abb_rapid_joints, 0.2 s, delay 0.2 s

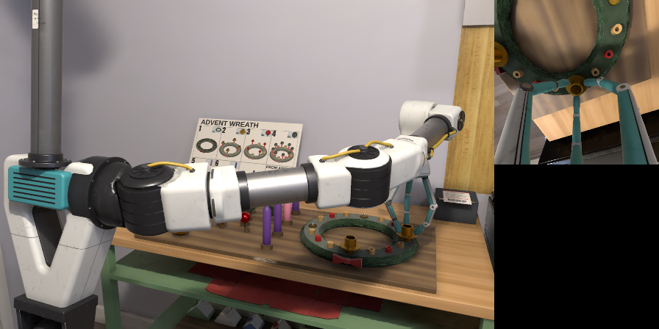R joints 109 66 -87 49 -95 102 -146, 591 -626 921, -1 0 -100, 61 -79 0, 35, tips 0 -24 199, 21 12 200, -20 12 200. Torso joints 230. Base. Camera -540 -656 1371, 89 38 -25, 39 -92 -1
MoveAbsJ [109.1,66.4,-87.4,48.6,-95.5,101.6,-146.3], vmax, fine, tool0;
g_MoveTo 34.6;
Set_thumb [0.0,-24.0,199.2];
Set_index [20.6,11.6,199.7];
Set_middle [-20.3,11.7,199.6];
Set_torso [229.6];
Set_base [0.0,0.0,0.0];

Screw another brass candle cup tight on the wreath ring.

MoveAbsJ [108.6,66.4,-86.7,48.4,-95.5,101.7,-125.7], vmax, fine, tool0;
g_MoveTo 23.2;
Set_thumb [0.0,-18.6,199.2];
Set_index [15.7,8.7,199.7];
Set_middle [-14.8,8.2,199.6];
